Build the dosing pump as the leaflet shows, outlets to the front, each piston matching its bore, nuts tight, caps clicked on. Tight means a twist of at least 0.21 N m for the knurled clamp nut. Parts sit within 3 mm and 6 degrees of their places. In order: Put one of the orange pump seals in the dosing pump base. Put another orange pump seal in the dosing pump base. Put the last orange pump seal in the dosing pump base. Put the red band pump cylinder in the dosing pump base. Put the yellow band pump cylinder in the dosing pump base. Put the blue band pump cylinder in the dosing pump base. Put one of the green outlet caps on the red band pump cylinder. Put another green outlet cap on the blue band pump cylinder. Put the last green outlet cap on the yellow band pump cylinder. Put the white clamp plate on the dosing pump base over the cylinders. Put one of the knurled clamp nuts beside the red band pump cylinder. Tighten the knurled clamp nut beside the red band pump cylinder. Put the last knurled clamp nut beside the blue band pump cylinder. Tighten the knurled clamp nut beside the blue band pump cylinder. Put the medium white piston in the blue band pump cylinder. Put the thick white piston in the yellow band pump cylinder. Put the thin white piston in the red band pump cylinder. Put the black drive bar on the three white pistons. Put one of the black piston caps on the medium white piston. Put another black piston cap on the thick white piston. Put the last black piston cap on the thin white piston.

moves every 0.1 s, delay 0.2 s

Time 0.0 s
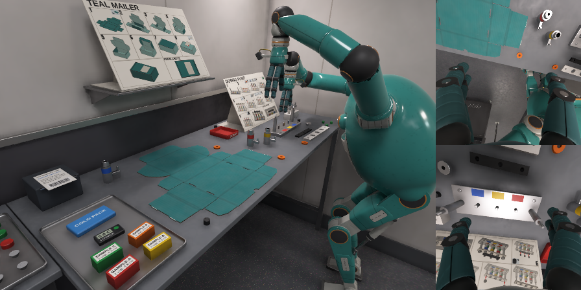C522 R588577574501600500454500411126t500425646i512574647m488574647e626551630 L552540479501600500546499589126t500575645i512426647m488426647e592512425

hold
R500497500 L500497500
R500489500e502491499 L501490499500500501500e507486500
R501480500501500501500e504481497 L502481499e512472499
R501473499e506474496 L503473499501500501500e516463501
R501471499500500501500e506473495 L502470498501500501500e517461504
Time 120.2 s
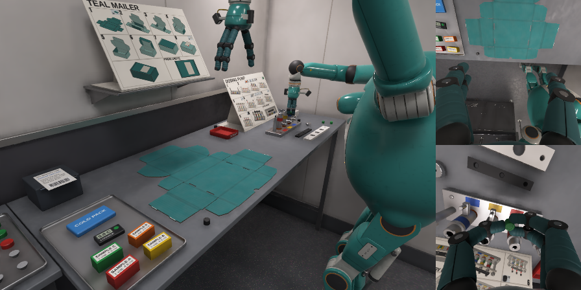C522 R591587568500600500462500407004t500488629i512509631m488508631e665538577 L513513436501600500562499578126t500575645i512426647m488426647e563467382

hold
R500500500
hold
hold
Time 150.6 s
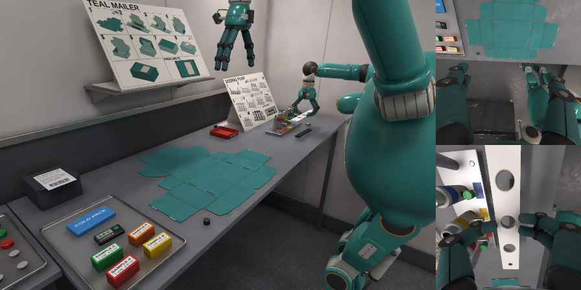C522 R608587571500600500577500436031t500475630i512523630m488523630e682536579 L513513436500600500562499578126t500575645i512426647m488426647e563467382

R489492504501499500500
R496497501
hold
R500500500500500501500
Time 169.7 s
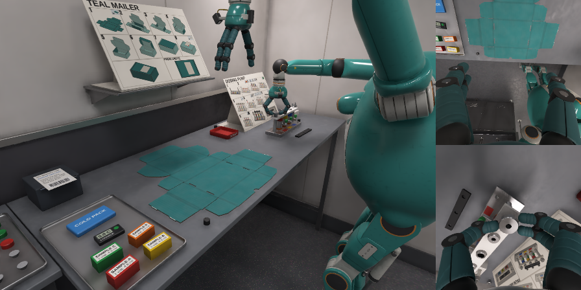C522 R571586561499600500400499502027t500477630i512522630m488521630e646529572 L513513436501600500562499578126t500575645i512426647m488426647e563467382

R500501500500501500500i500495500m500499500
R500501500500505500500t500506497i500495498m500495498
R501501500500512500500t500514493i500491495m500491495
R501500500500529500500t500519490i500487492m500486492
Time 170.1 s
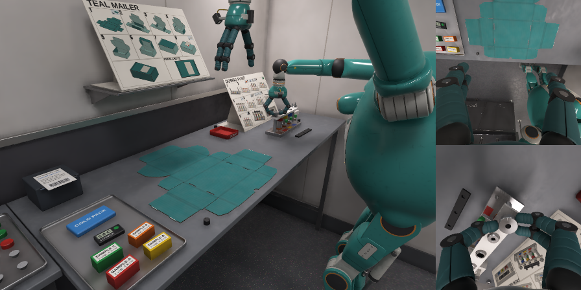C522 R571586561499600500400499502025t500476630i512518631m488517631e646529572 L513513436501600500562499578126t500575645i512426647m488426647e563467382

R500500500500544501500t500513493i500490494m500489494
R500500500500552501500t500512495i500490496m500490496
R500499500500553501500t500513494i500489495m500489495
R499499500500553501500t500514493i500488495m500488495
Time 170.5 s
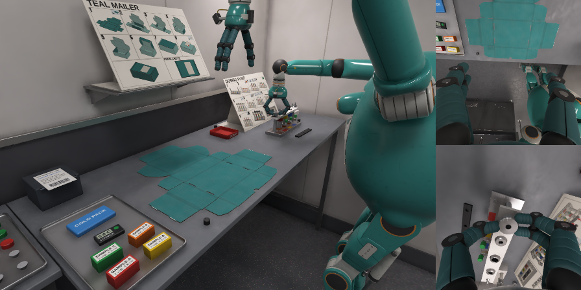C522 R571586561499600500409499541020t500480628i512517630m488516629e646530572 L513513436501600500562499578126t500575645i512426647m488426647e563467382

R499500500500554501500t500516491i500486493m500486493
R499500501500554501500t500517491
R499500501500553500500
R499500501500553500500t500517490
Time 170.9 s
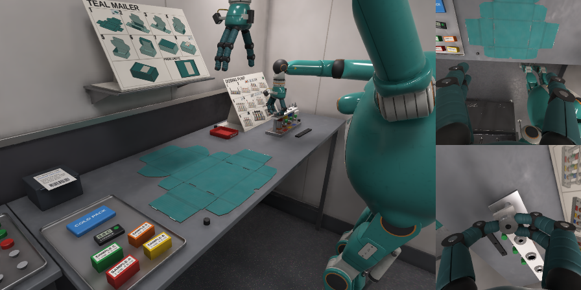C522 R571586561499600500466500594020t500480629i512517630m488515630e646531572 L513513436501600500562499578126t500575645i512426647m488426647e563467382

R499500501501554501500
R499500501501554501500e500505499
R499500502500554501500
R499500502500553501500
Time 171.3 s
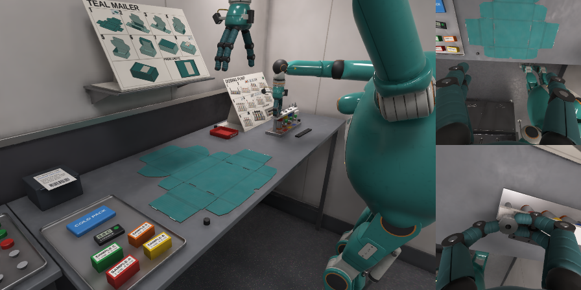C522 R571586561499600500544500590019t500480629i512517630m488515630e646531572 L513513436501600500562499578126t500575645i512426647m488426647e563467382

R499500502500553500500
R499500502500554500500
R500500502501554501500
R500500502501554501500
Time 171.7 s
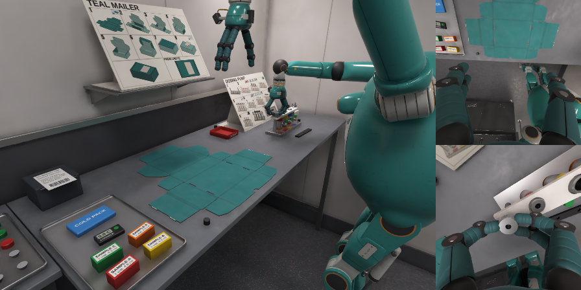C522 R571586560499600500595501532019t500480629i512517630m488515630e646533571 L513513436501600500562499578126t500575645i512426647m488426647e563467382

R500500502500554501500
R500500502500554501500
R500500502500553501500
R501500502500553500500
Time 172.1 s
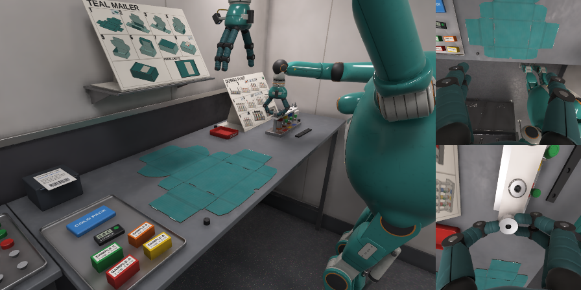C522 R571586561499600500589501454019t500480629i512517630m488515630e645534571 L513513436501600500562499578126t500575645i512426647m488426647e563467382

R501500502500554500500
R501500502500554501500
R501500501500553501500
R501500501500553501500
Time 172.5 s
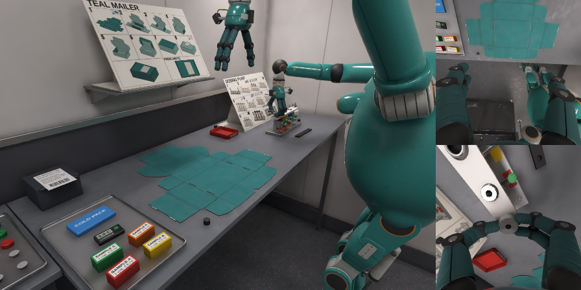C522 R570586561499600500538500408019t500480629i512517630m488515630e645536571 L513513436501600500562499578126t500575645i512426647m488426647e563467382

R501500501500554500500
R501500501501554500500
R501500500501551500500
R501500500500537501500
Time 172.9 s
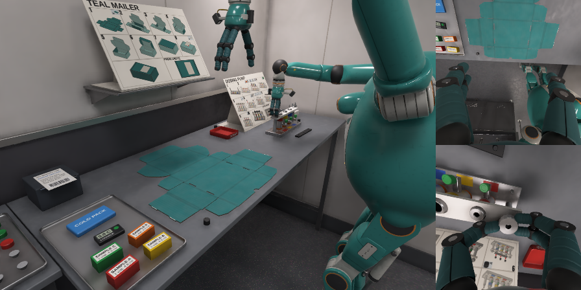C522 R570586561499600500461499408019t500480629i512517630m488515630e645537571 L513513436501600500562499578126t500575645i512426647m488426647e563467382

R501500500500521501500
R501500500500509500500
R500500500500503500500
hold
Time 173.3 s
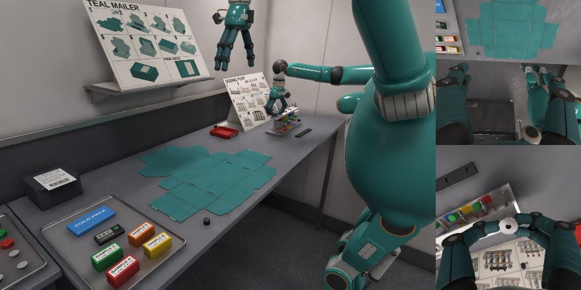C522 R571586561499600500413499452019t500480629i512517630m488515630e645539570 L513513436501600500562499578126t500575645i512426647m488426647e563467382

hold
R500500500500501500500t500509496i500492497m500493497
Rt500499500i500499500m500499500
R500500500500498500500t500498500i500501500m500501500
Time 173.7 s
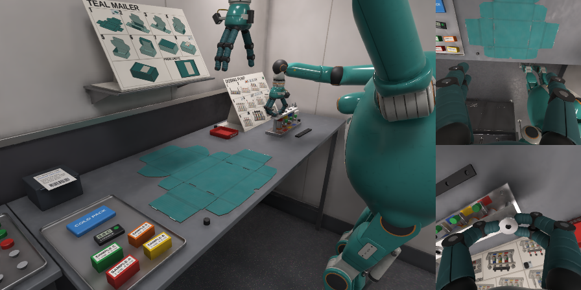C522 R571586561499600500411499454019t500480629i512517630m488515630e645539570 L513513436501600500562499578126t500575645i512426647m488426647e563467382

R500500500500492499500t500498500i500502500m500502500
R500500500500474499500t500497500i500504500m500503500
R500500500500456500500t500493500i500508500m500509500
R500500501500447500500m500510500
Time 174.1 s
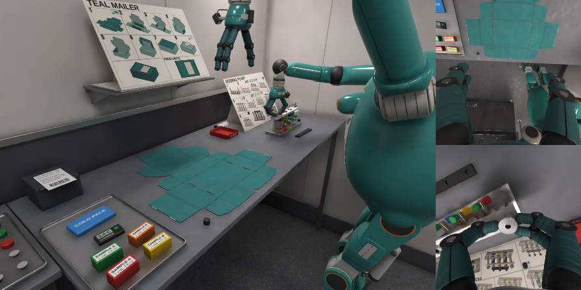C522 R571586561499600500413499450024t500477629i512518631m488517630e645538570 L513513436501600500562499578126t500575645i512426647m488426647e563467382

R500500500500446499500t500497500m500507500
R500500500500446499500m500503500e500499500
R500500500500446499500t500501500
R500500500500445499500t500501500
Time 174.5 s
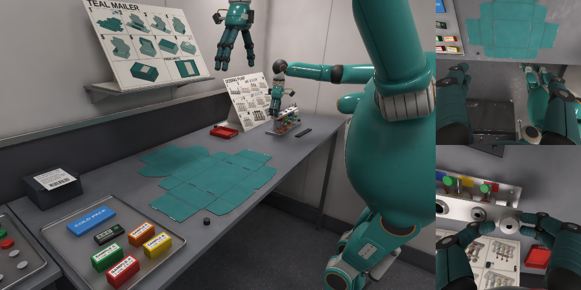C522 R571586561499600500468500405038t500471629i512526631m488526631e645537571 L513513436501600500562499578126t500575645i512426647m488426647e563467382

R500500500500445499500
R500500500500446499500
R500500500500446499500
R500499500500446499500
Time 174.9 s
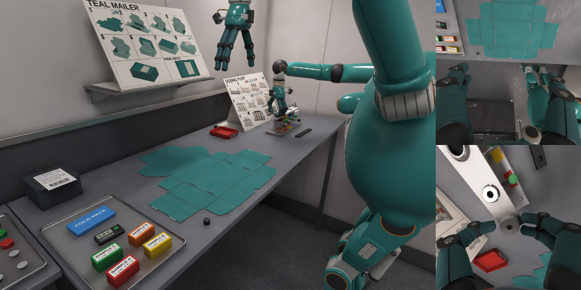C522 R571586561499600500547501412037t500472629i512526631m488526631e645536571 L513513436501600500562499578126t500575645i512426647m488426647e563467382

R500500500500446499500
R500500500499446500500
R500500500499445500500
R500500500500445499500
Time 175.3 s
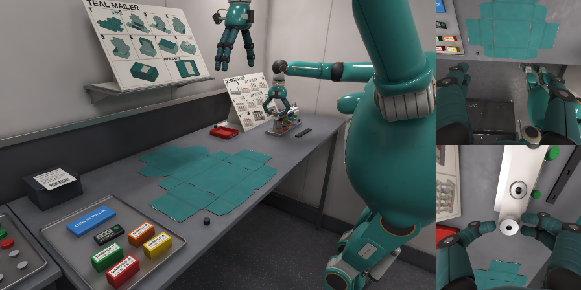C522 R571586561500600501593501464037t500472629i512526631m488526631e645534571 L513513436501600500562499578126t500575645i512426647m488426647e563467382

R500500500500446499500
R500500500500446499500
R500500500500446499500
R500500500500446499500
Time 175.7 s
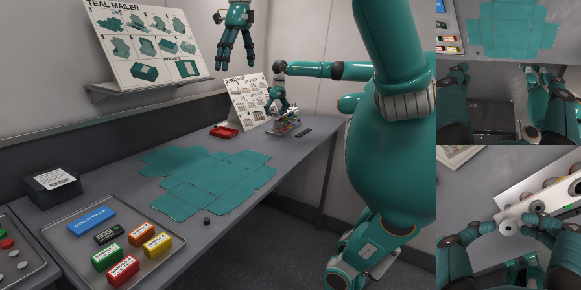C522 R571586561499600500586501552037t500472629i512526631m488526631e645532571 L513513436501600500562499578126t500575645i512426647m488426647e563467382

R500500500500446500500
R500500500500446500500
R500500500500445499500
R500499500500445499500
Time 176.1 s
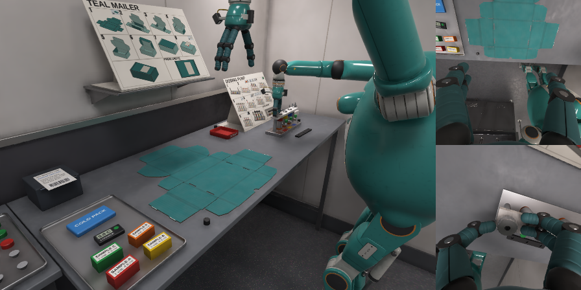C522 R570586561499600500521500598037t500472629i512526631m488526631e646531572 L513513436501600500562499578126t500575645i512426647m488426647e563467382

R500499500500446499500
R500500500500446499500
R500501500500446499500
R500500500500446499500
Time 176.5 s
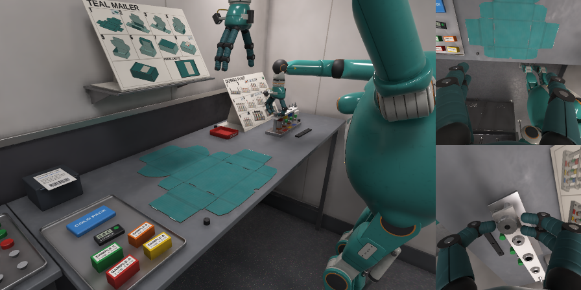C522 R571586561499600500444499583037t500472629i512526631m488526631e646530572 L513513436501600500562499578126t500575645i512426647m488426647e563467382

R500500500500449499500t500504500i500496500m500496500
R500500500500465499500t500505500i500495500m500495500
R500500500500483499500i500495500m500495500
R500500500500493500500t500503500i500495500m500495500
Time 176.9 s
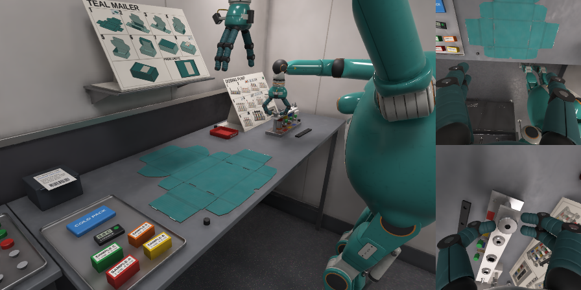C522 R570586561499600501402499518036t500473629i512526631m488526631e646529572 L513513436501600500562499578126t500575645i512426647m488426647e563467382

Rt500502500i500495500m500495500
Rt500497500i500495500m500495500
Ri500495500m500495500
Ri500500499m500495500
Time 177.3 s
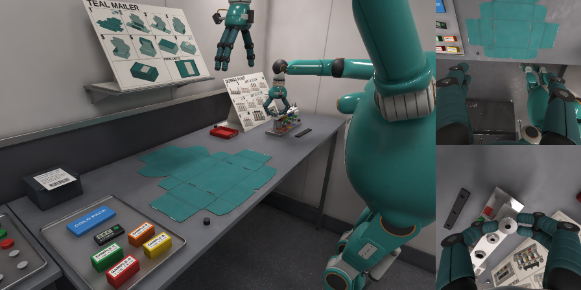C522 R571586561499600501400499501026t500477630i512520631m488520631e646529572 L513513436501600500562499578126t500575645i512426647m488426647e563467382

Ri500501500m500498500
Rt500509497i500494497m500495497
Rt500516493i500488494m500491494
R501500500t500519490i500485492m500487492
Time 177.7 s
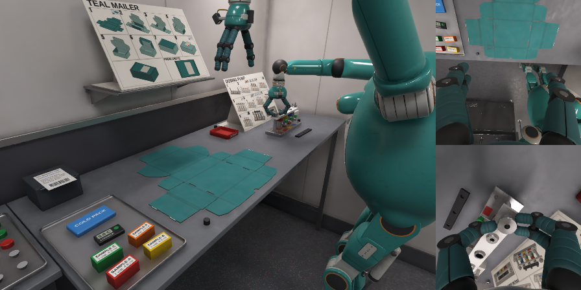C522 R570586561499600501400499501026t500474629i512518631m488516631e645529572 L513513436501600500562499578126t500575645i512426647m488426647e563467382

R501499500500503500500t500515493i500487494m500488494
R500499500500508500500t500511496i500489496m500490496
R500499500500520500500
R500500500500537501500t500511494i500489495
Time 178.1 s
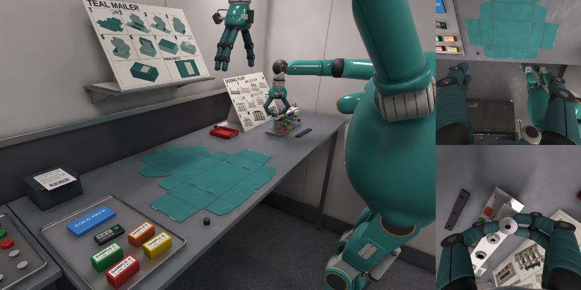C522 R571586561499600501400499505020t500479628i512516630m488515630e646529572 L513513436501600500562499578126t500575645i512426647m488426647e563467382

R500500500500549501500t500512494
R500500500500553501500
R500500500500553501500i500488494m500489494
R499500500500553501500t500514492i500487493m500488493
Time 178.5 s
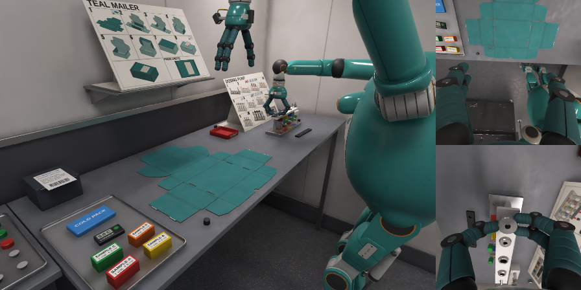C522 R571586561499600500419499558020t500479629i512516631m488515630e646530572 L513513436501600500562499578126t500575645i512426647m488426647e563467382

R499500500500554501500t500516491i500485492m500487493e499506500
R499500500500554501500t500517491m500486493
R499500500500554501500
R499500501500553501500
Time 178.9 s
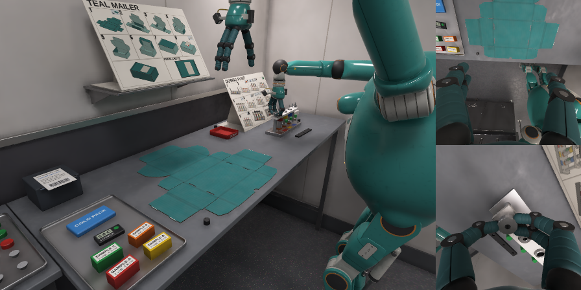C522 R571586561499600500485500599019t500479629i512516630m488515630e646531572 L513513436501600500562499578126t500575645i512426647m488426647e563467382

R498500501500553501500
R498500501501554500500
R498500501501554500500
R498500502500554501500
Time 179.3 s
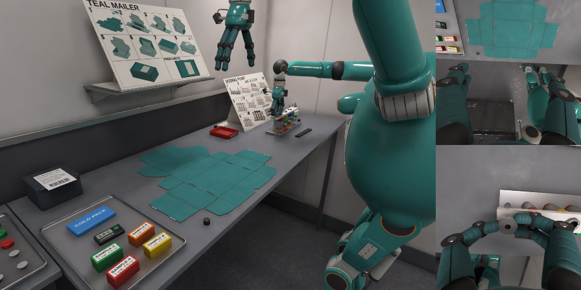C522 R571586561499600500560501580019t500479629i512516630m488515630e646533572 L513513436500600500562499578126t500575645i512426647m488426647e563467382

R498500502500554501500
R499500502500553501500
R499500502501553501500
R499500502501554501500
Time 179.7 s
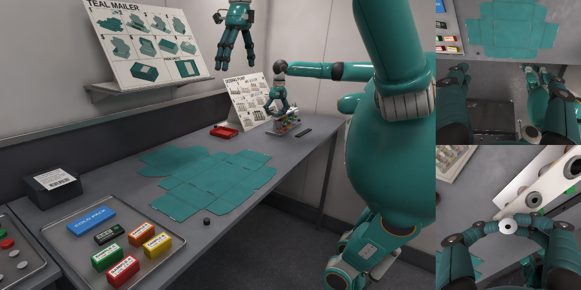C522 R571586560499600500599501512019t500479629i512516630m488515630e646534572 L513513436501600500562499578126t500575645i512426647m488426647e563467382

R499500503500554501500
R499500503500554501500
R500500503500554500500
R500500503500554500500
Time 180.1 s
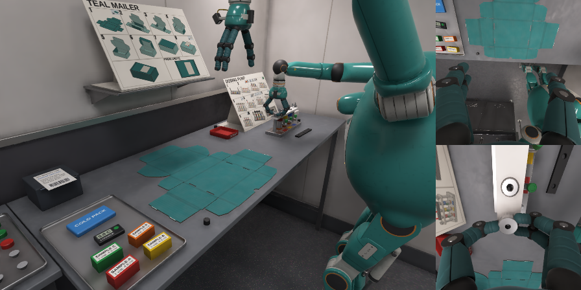C522 R571586560499600500584501446019t500479629i512516630m488515630e646535571 L513513436501600500562499578126t500575645i512426647m488426647e563467382

R500500503500554501500
R500500502500554501500
R501500502500553501500
R501500502500553500500
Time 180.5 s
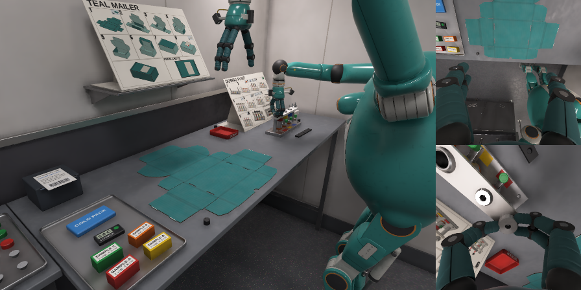C522 R570586561499600500509500400019t500479629i512516630m488515630e645536571 L513513436501600500562499578126t500575645i512426647m488426647e563467382

R501500502500554500500
R501500501501554501500
R501500501501545501500
R501500501500529500500
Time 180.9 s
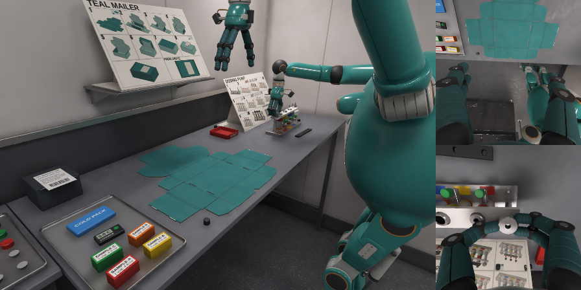C522 R570586561499600500443499418019t500479629i512516630m488515630e645538571 L513513436501600500562499578126t500575645i512426647m488426647e563467382

R501500500500515500500
hold
R501500500500501500500t500515491i500486493m500488494
Ri500485492
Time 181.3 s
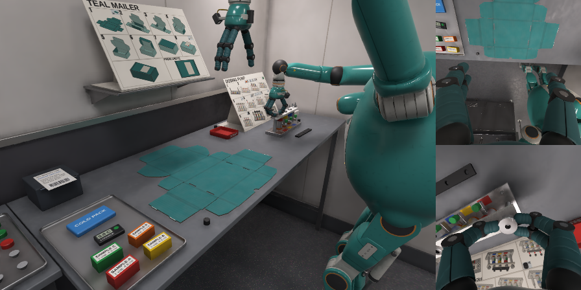C522 R570586561499600500412499453019t500479629i512516630m488515630e645539571 L513513436501600500562499578126t500575645i512426647m488426647e563467382

Rt500516490m500487493
Rt500509496i500492497m500493497
R501500500500501500500t500500501i500499500m500499500
R501500500500500500500t500498500i500501500m500501500
R501501500500497500500t500497500i500502500m500502500
R501501501500483499500t500497499i500503499m500503499
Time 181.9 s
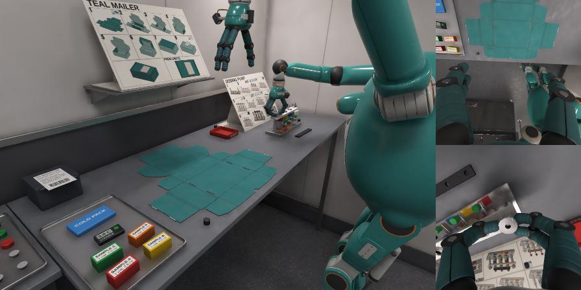C522 R570586561499600500411499455022t500478630i512517631m488516631e645539571 L513513436501600500562499578126t500575645i512426647m488426647e563467382

R501501501500463499500t500493499i500508499m500510499
R501500500500450499500t500495500i500509499m500511499
R500499499500446499500t500498501i500508500m500508500
R500499500500446499500i500503500m500503500
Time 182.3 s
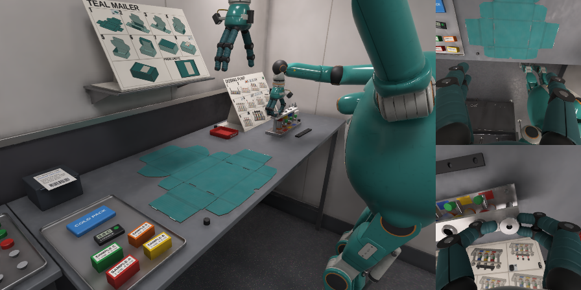C522 R571587561499600500433500426032t500473629i512523630m488522630e645538571 L513513436501600500562499578126t500575645i512426647m488426647e563467382

R500500500499446499500t500501500
R500500500499446500500i500498500m500499500
R500500500500446500500
R500500500500445499500
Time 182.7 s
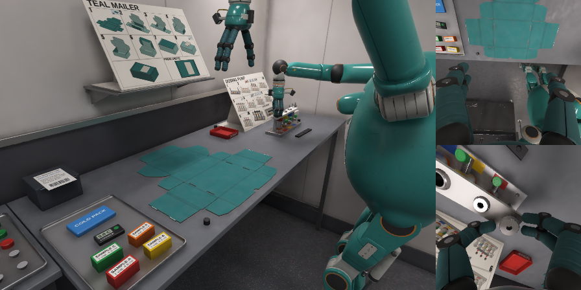C522 R571587561499600500508500400038t500472630i512528630m488527630e645536571 L513513436501600500562499578126t500575645i512426647m488426647e563467382

R499499500500445499500
R500500500500446499500
R500500500500446499500
R500500500500446500500
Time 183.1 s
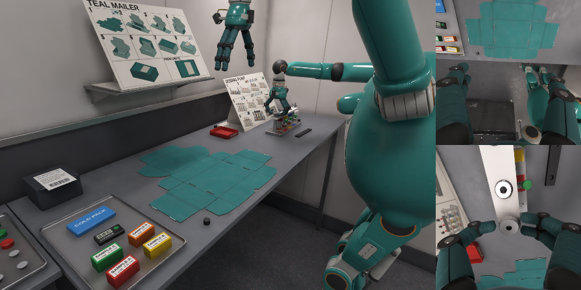C522 R571586561499600500578501438037t500472629i512526630m488526630e645534571 L513513436501600500562499578126t500575645i512426647m488426647e563467382

R500500500500446500500
R500500500500445499500
R500500500500445499500
R500500500500446499500
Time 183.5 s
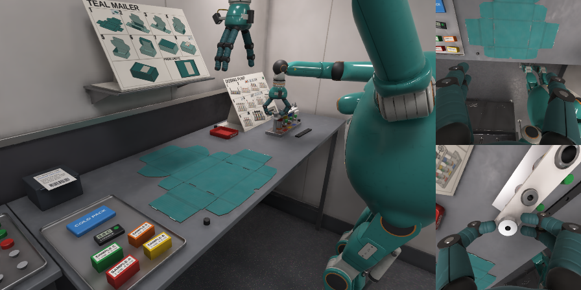C522 R571587561499600500599501514037t500472629i512526630m488526630e646533572 L513513436501600500562499578126t500575645i512426647m488426647e563467382

R500500500500446499500
R500500500500446499500
R500500500500446499500
R500500500500446499500
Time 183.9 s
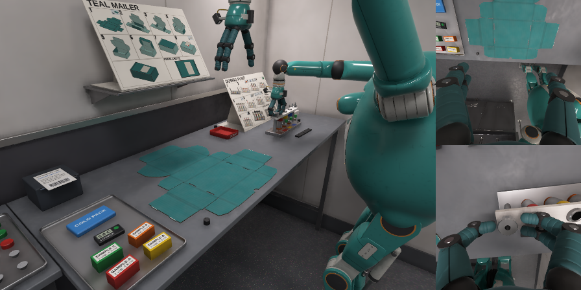C522 R571586561499600500558500581037t500472629i512526630m488526630e646532572 L513513436501600500562499578126t500575645i512426647m488426647e563467382

R500500500499445499500
R500500500499445499500
R500500501500446500500
R500500501500446500500
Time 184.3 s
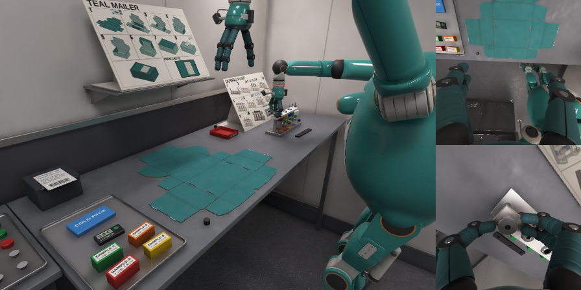C522 R571587561499600500480500598037t500472629i512526630m488526630e646531572 L513513436501600500562499578126t500575645i512426647m488426647e563467382

R500500500500446499500
R500500500500446499500
R500500499500445499500
R500500500500456499500t500504500i500495500m500495500
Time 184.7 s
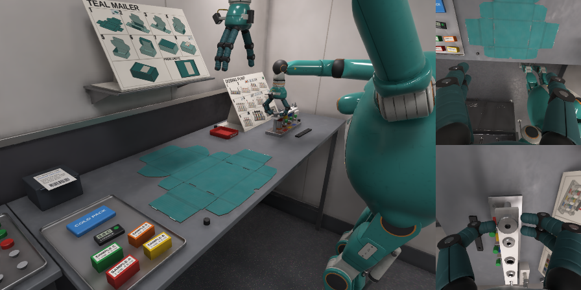C522 R571587561499600500416499554037t500472629i512526630m488526630e646530572 L513513436501600500562499578126t500575645i512426647m488426647e563467382

R500500500500474499500
R500500500500489500500t500504500
Rt500503500i500495500m500496500
Rt500503500i500495500m500496500
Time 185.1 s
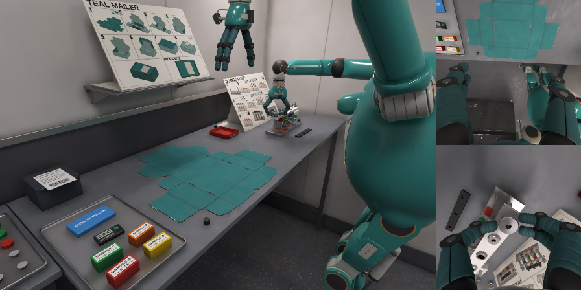C522 R571587561499600500400499502030t500475629i512522630m488523630e646529572 L513513436501600500562499578126t500575645i512426647m488426647e563467382

Rm500496500
Rt500501500i500501500m500496500
Rt500498500i500501500m500496501
Rm500496501
R501501500t500506497i500494498m500496498
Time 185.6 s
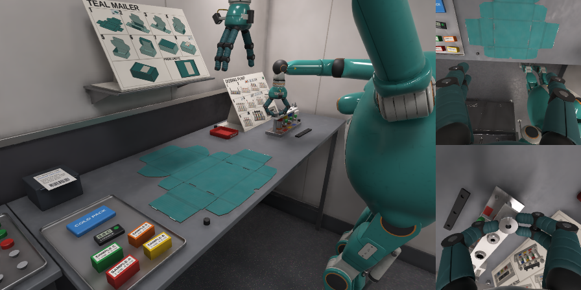C522 R571586561499600500400499502024t500477630i512520631m488518631e646529572 L513513436501600500562499578126t500575645i512426647m488426647e563467382

Rt500513494i500490496m500492495
Rt500515492i500488494m500490493
Rt500512494i500489495m500491495
Rt500510495i500490496
Rt500512494i500488495m500490495
R500500500500504500500t500511495i500490496m500491496
R500500500500512500500t500512493i500488494m500490495
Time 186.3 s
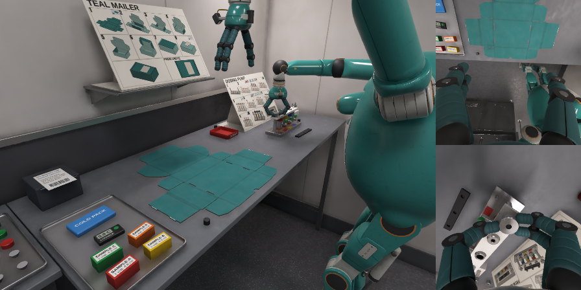C522 R571587561499600500400499502020t500480628i512518630m488516630e646529572 L513513436501600500562499578126t500575645i512426647m488426647e563467382

R500500500500529500500t500512494i500489495
R500500500500545501500t500510495i500490496m500492497
R500500500500552501500
R500500500500553501500t500511494i500490495m500491496e500505499
